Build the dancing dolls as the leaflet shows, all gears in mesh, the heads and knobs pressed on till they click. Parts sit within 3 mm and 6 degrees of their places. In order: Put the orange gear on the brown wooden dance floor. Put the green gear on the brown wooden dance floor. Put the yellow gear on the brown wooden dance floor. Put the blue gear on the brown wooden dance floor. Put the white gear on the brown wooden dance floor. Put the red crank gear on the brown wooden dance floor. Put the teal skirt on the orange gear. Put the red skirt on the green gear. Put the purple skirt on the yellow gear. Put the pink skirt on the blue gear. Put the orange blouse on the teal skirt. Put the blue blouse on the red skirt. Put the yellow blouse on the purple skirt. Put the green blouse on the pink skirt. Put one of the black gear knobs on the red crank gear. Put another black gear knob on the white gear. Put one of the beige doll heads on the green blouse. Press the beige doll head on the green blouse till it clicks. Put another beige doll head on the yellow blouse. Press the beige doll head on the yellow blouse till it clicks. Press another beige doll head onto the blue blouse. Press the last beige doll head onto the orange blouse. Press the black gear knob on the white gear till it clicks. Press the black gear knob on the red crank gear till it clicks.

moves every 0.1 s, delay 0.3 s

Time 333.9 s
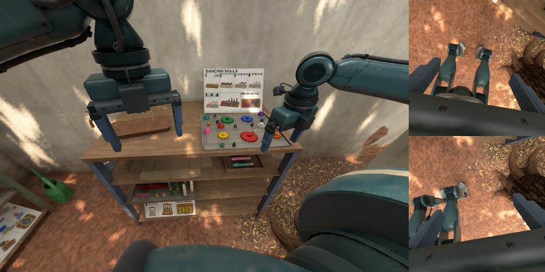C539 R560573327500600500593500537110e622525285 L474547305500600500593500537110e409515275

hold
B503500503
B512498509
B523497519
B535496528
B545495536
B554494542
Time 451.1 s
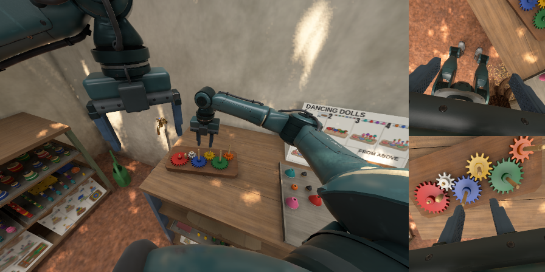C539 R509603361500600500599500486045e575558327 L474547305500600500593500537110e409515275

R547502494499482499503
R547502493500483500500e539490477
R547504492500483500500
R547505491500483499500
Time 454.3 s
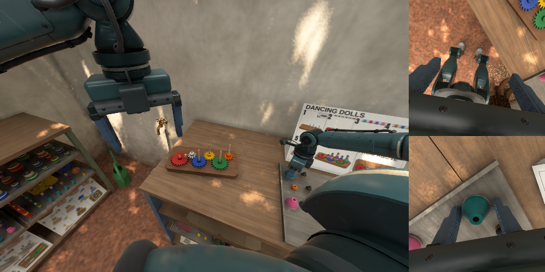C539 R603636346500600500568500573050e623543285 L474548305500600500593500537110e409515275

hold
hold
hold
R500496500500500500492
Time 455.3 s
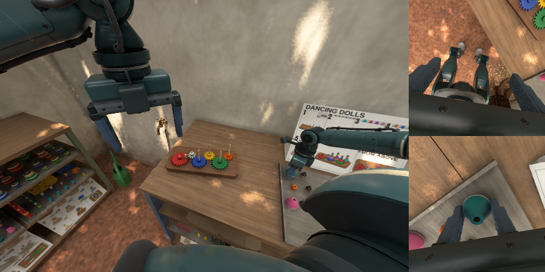C539 R603633346500600500569500572043e624541284 L474548305500600500593500537110e409515275

R488466504500508500500
R478475507499509500500
R469482511499509500500
R461487514500510500500
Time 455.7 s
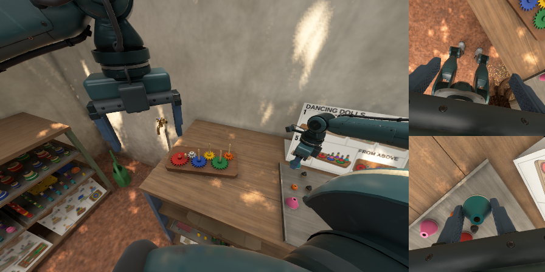C539 R602618347500600500575500566043e625538280 L474547305500600500593500537110e409515275

R455489516500512500500
R452491515500513500500
R453492515500513500500
R454493515500512500500e479513531
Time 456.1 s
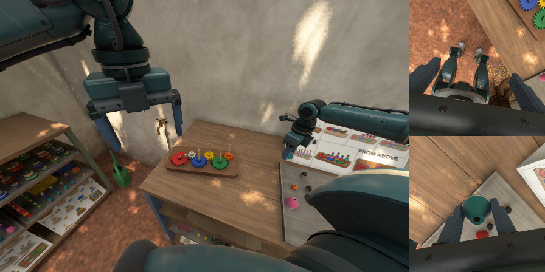C539 R590609351500600500583500555043e623541285 L474547305500600500593500537110e409515275

R454494515500512500500
R454493516501512500500
R455493515501511501500
R458493514500509501500
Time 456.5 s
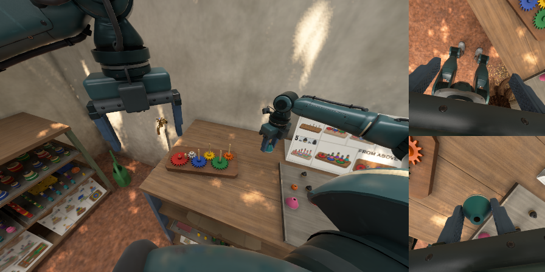C539 R567605359500600499593500537043e613550303 L474547305500600500593500537110e409515275

R460493513500508500500
R465493511500506500500
R469494510500504500500
R475499508
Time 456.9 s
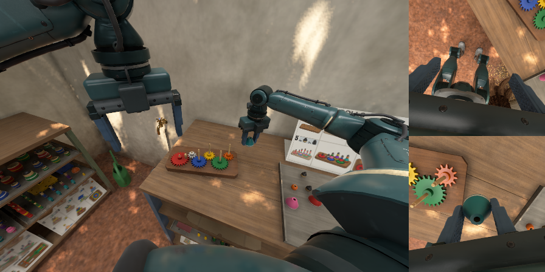C539 R550602365500600500597500523043e603553312 L474547305500600500593500537110e409515275

R482505506501501500500
R489511504
R495513501
R498513500
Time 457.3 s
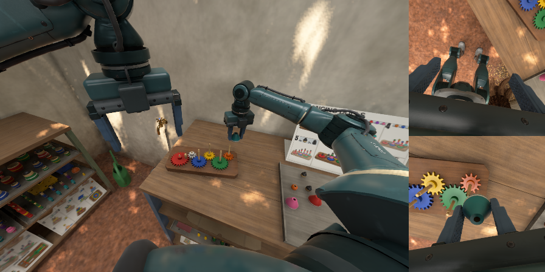C539 R536601370500600499599500516043e591555321 L474547305500600500593500537110e409515275

R500512500
R500509500
R500506500
hold
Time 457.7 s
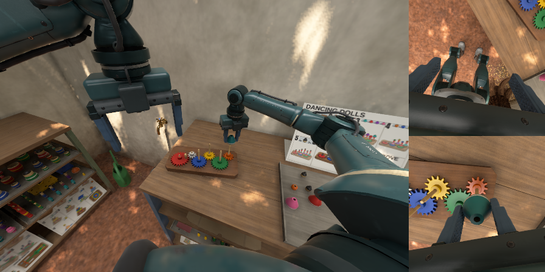C539 R534605370500600500599500516043e590557321 L474547305500600500593500537110e409515275

hold
hold
R499501500
R499503500
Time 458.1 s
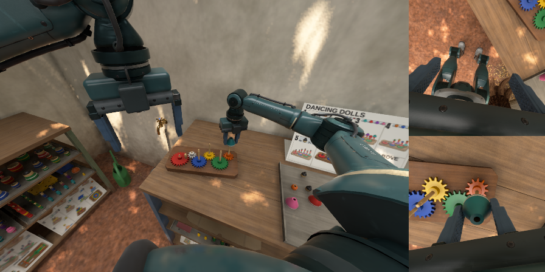C539 R534608370500600500599500516042e590558321 L474547305500600500593500537110e409515275

R500504500
R501504500
R501504500
R500504500
R500504500
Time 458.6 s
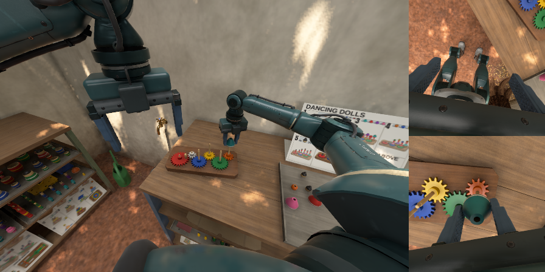C539 R534609370500600500599500516042e590558321 L474547305500600500593500537110e409515275

R500505500
R500505500
R500504500
hold
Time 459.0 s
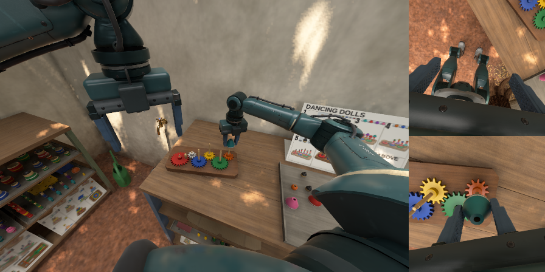C539 R534611370500600500599500516042e590559320 L474547305500600500593500537110e409515275

hold
hold
R500502500
R500505500
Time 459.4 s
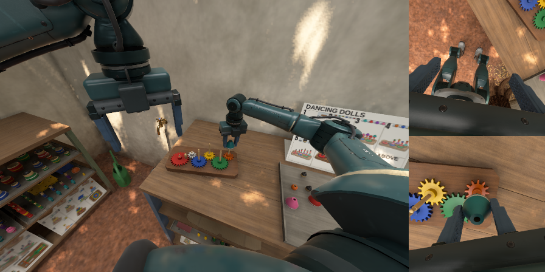C539 R534612370500600500599500516042e590560320 L474547305500600500593500537110e409515275

R500510500
R500513499
R499515499e499502500
R499515500
R500512500
